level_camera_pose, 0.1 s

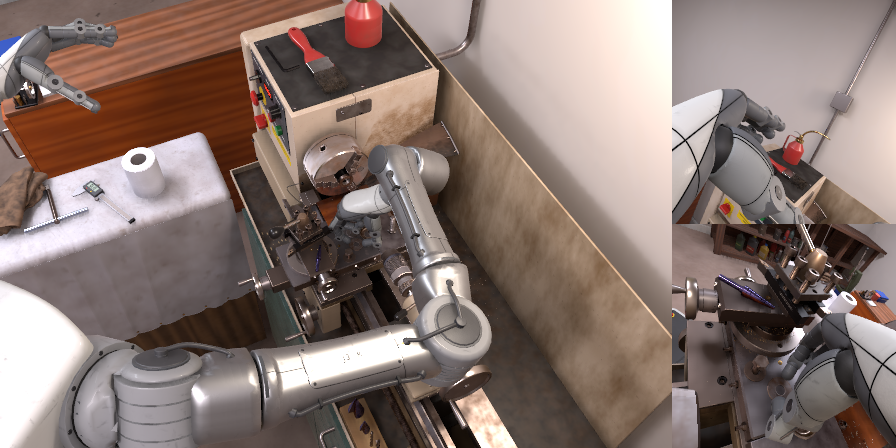R 8 1037 732, -3 99 -11, -96 0 27, 10, tips 17 32 122, 18 70 123, 7 47 81, -11 44 72. L -378 610 763, 93 37 3, -9 31 -95, 104, tips 9 10 133, 25 -112 135, 7 -113 135, -11 -113 131. Camera 1252, -3 80 60, 100 3 0
R502759433497599489404500527010t500500500i500500500m500500500r500500500 L406652441593537503491531405104t500500500i500500500m500500500r500500500

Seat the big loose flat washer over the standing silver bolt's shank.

R502760433497599488404500527008t500502500i499499499m500500498r500500499
